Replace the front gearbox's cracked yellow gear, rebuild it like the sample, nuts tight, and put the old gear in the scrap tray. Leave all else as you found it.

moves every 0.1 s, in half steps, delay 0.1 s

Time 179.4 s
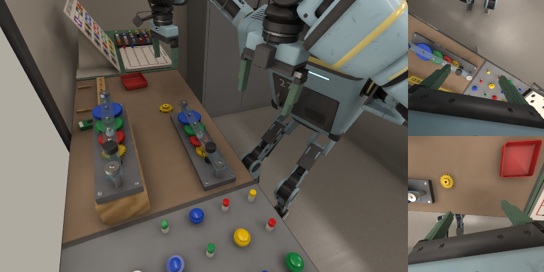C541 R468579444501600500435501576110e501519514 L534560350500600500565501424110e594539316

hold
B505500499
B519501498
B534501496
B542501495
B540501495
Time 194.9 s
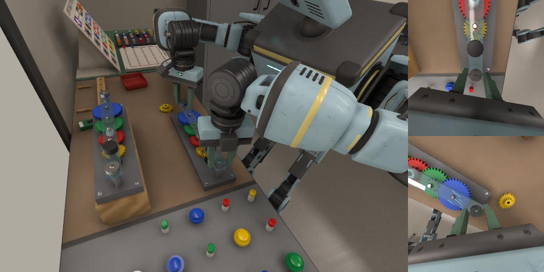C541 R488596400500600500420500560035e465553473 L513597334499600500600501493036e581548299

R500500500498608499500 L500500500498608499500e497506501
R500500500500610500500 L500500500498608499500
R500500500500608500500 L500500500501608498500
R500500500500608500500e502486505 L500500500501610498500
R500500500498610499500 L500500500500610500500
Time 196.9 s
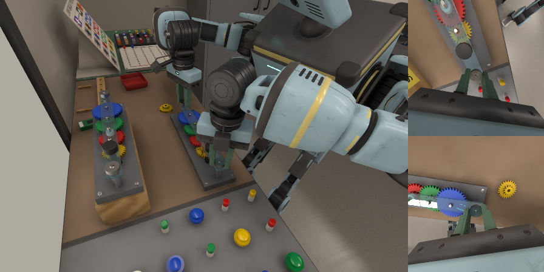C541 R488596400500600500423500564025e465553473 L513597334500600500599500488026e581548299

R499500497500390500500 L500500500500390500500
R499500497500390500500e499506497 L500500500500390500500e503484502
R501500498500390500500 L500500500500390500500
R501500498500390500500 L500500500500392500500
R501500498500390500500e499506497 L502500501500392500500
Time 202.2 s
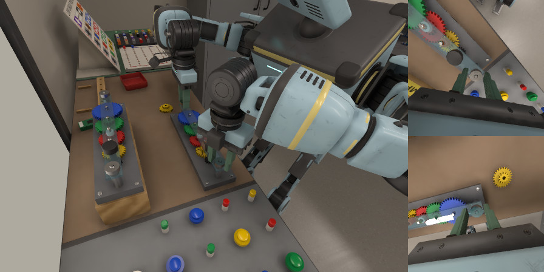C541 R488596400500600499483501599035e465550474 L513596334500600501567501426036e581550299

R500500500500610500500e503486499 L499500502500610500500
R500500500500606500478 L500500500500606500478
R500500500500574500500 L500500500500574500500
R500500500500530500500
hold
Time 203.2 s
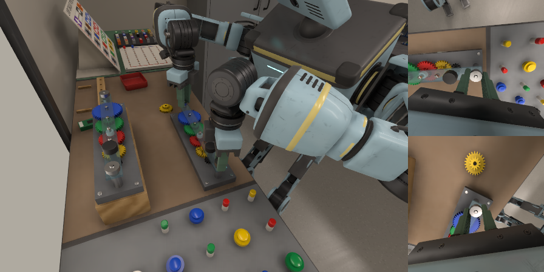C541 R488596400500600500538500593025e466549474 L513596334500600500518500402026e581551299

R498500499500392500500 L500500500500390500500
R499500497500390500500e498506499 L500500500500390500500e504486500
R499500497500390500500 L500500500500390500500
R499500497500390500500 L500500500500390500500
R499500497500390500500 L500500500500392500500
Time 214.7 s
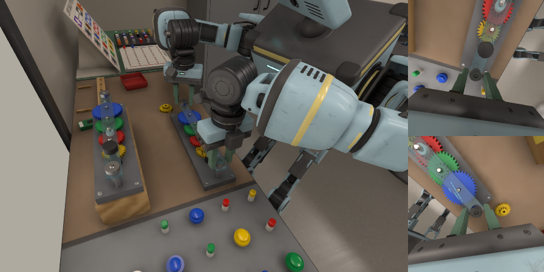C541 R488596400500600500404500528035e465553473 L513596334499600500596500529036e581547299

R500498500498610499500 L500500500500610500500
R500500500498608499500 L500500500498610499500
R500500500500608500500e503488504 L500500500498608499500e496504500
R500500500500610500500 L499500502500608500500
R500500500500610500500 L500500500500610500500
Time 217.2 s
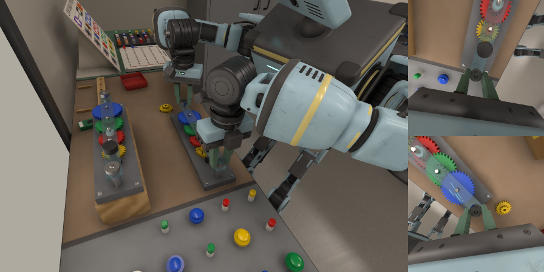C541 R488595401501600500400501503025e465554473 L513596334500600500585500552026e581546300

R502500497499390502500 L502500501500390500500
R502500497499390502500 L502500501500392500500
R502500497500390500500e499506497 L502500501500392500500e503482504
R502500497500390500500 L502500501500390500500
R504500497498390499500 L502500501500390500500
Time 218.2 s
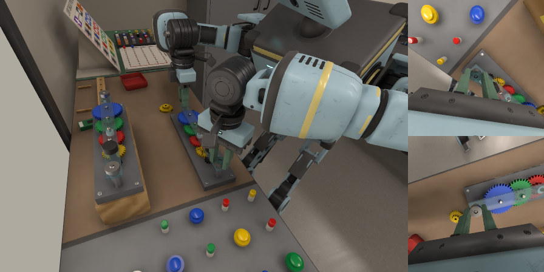C541 R487595400500600500543500410025e464558472 L513596334500600501415499552026e583538301

R503500499498390499500e500506500 L502500501500390500500
R503500499500390500500 L502500501500392500500e501476510
R503498499500406500500 L502500501500408500500
R502496501500450500500 L502496501500450500500
R502494501 L502494501500484500500
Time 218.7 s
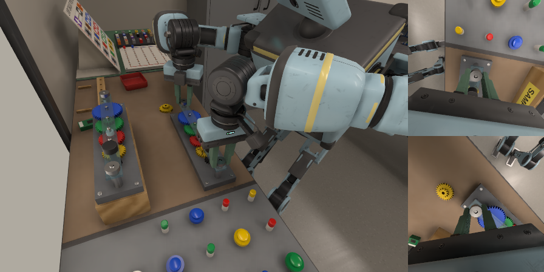C541 R488595400500600499599500490025e464561471 L513596334499600500411499455026e583532303

R502496501500498500500
hold
hold
R500494500 L500492500
R500486500 L500484500
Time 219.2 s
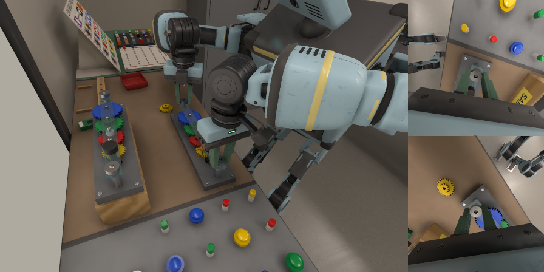C541 R488595400500600499600500492025e464560471 L513595334499600500412499453026e583532303

R500474500 L500474500
R500468504500508500500e503468504 L494470499
R502472524500542500500e504460530 L462472486500502500500
R505480549500580500500e509470553 L431482473500504500500
R505494560498598499500e511486563 L417502465500506500500
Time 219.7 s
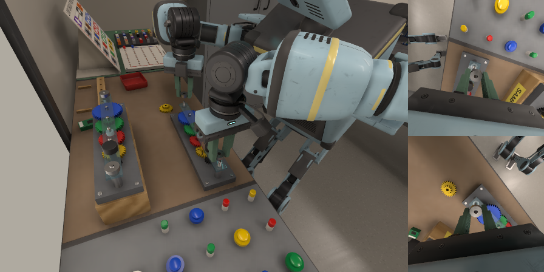C541 R488588403499600499596500471025e465553476 L508588332499600501411500454026e579531307

R506506563499602497500e513496567 L417524465500506500500
R507526554501602498500e512508561 L438556472498506499500
R504544541501602498500e511514550 L461580483497504501500
R503556527500602500500 L482586492499504502500
R502560513500602500500 L496580495499506502500
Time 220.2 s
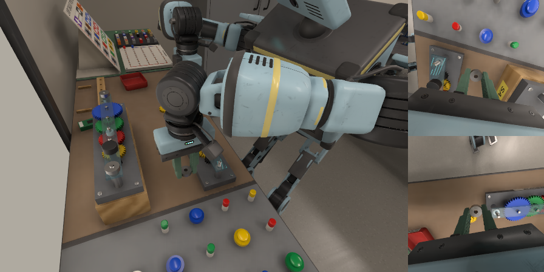C541 R490594417500600499532499405025e469556491 L492601326500600500409500458026e567542313

R502560505500602500500 L501562498499506502500
R500556500500602500500e501516503 L500540500500504500500
R500548500500602500500e501508503 L500518500
R500538500500602500500 L502506501500502500500
R500526500498602499500
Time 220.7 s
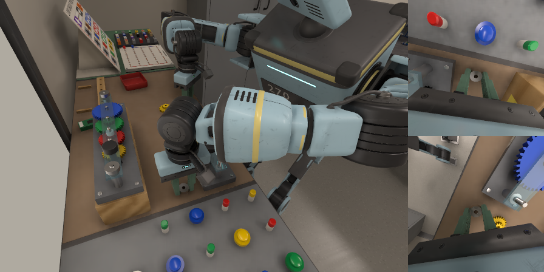C541 R490609418500600500441500419025e469560493 L492612325500600500408500461026e566547312

R500518500498596499500
R500508500500560500500
hold
hold
R500500500500500500500
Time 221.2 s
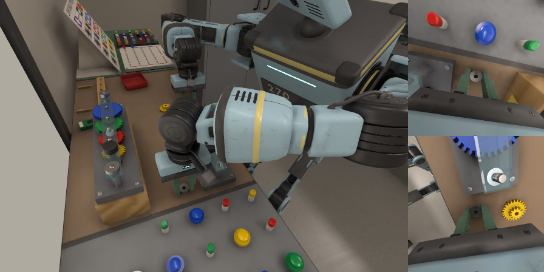C541 R490612418500600499408500462025e469561493 L492612325500600500408500462026e567547312

hold
R500500500500500500514 L500500500500500500515
R500500500500500500512 L500500500500500500512
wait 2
L500498500
R500492500 L500490500
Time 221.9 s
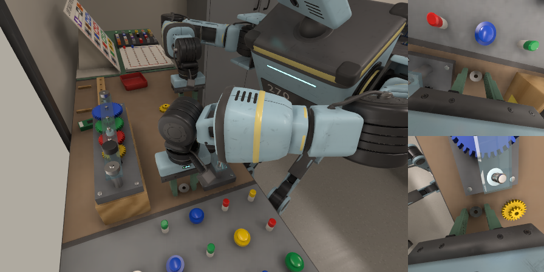C541 R490612418500600499408500462037e469561493 L492612325500600500408500462038e567547312

R500480500 L498480499
R500464500 L500466500
R497452501500500500526 L501450503500500500505
R481440505 L503426506
R464436512500500500540e507472516 L506408517e504474505
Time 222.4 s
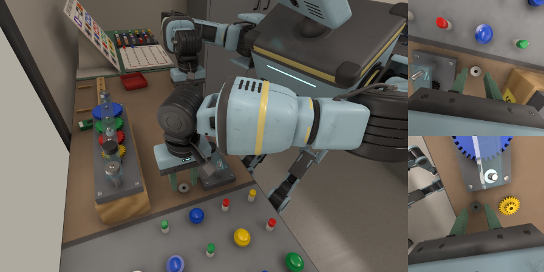C541 R490605418500600499408500462037e469559493 L492605326499600500408499462040e567543312

R458438513500500500540 L514412540e508450514
R462444511500500500540 L522430563
R470458508500500500540 L529458583
R478470506500500500536 L534484595
R489484503 L534504595501500498504
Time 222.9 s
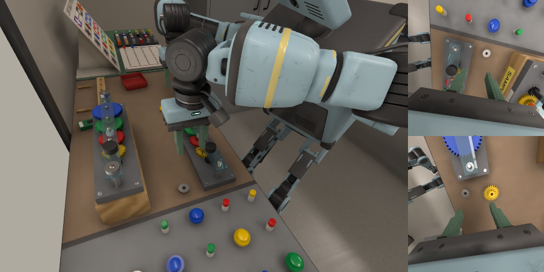C541 R480589421500600499408500462075e471553496 L497585341499600500408499462043e570530316

L532514587
L522524563
L513528535502500501497
L505520512
L501506503
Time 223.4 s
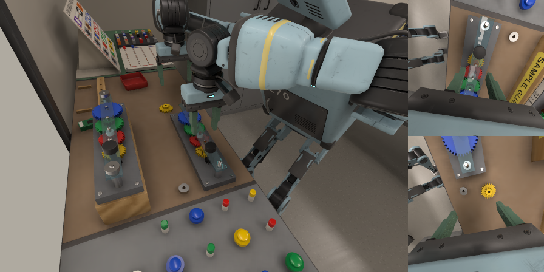C541 R479588422500600499408500462089e471553496 L504590358499600500408500462044e569530318

hold
hold
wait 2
L500516500
L500530500
L500540500
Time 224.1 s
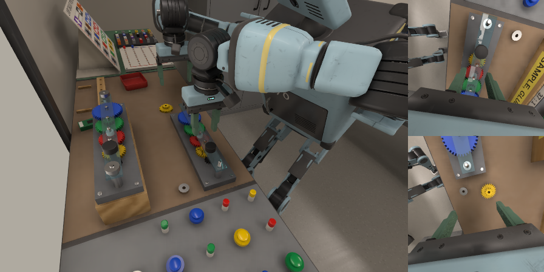C541 R479588422500600499408500462089e471553496 L504592358499600501408500462044e569530317

L498540499
L500530500
L500516500
hold
hold
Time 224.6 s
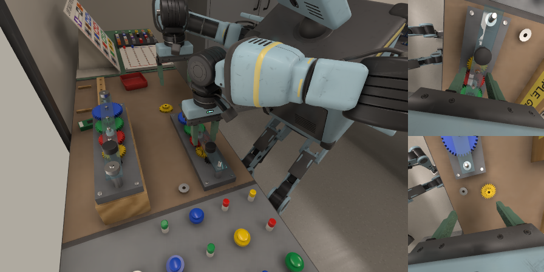C541 R479588422500600499408500462089e471553496 L503600358500600501408500462044e567534317

L500500500500500500474
hold
hold
hold
hold
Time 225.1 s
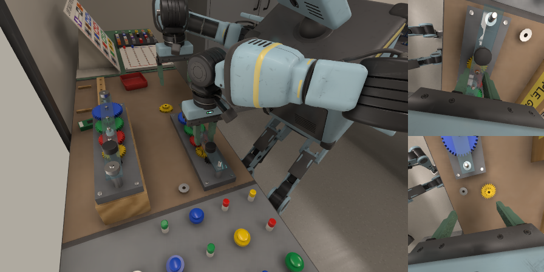C541 R479588422500600499408500462089e471553496 L503600358500600501408500462029e567534317

hold
L500490500
L500478500
L500460500
L500446500
L500422500
L503408495
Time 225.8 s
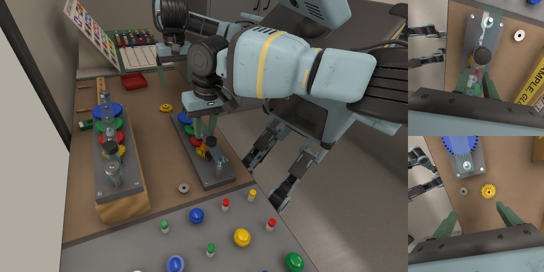C541 R479588422500600499408500462089e471553496 L504590358499600501408500462029e569529318

L511414472e527458501
L521434445e538470482
L530462425
L536486415
L538498407
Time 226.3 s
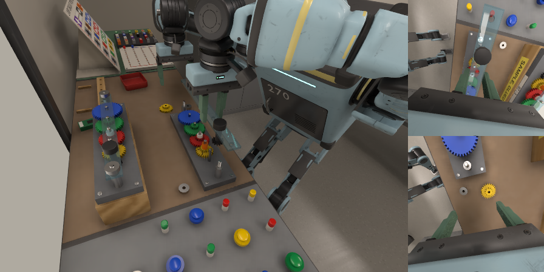C541 R479588422500600499408500462089e471553496 L509573346499600501408499462029e580523311

L538500407
L537500409
R501500494 L539500410498500499500
R516496459 L538500407
R533492420 L538500407
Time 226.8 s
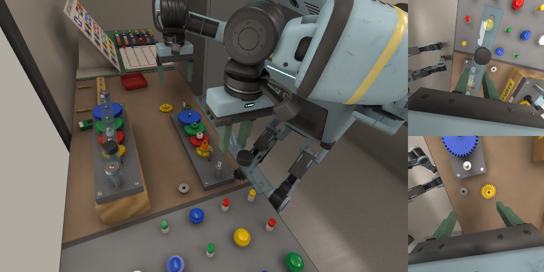C541 R479588421500600499408500462089e471553496 L518573323499600501407500462029e591526301

R541492397502500501500e477470389 L538500407
R542498395 L538500407
R541506402 L536498415
R538514411 L532498422e535506487
R526522437 L525498438
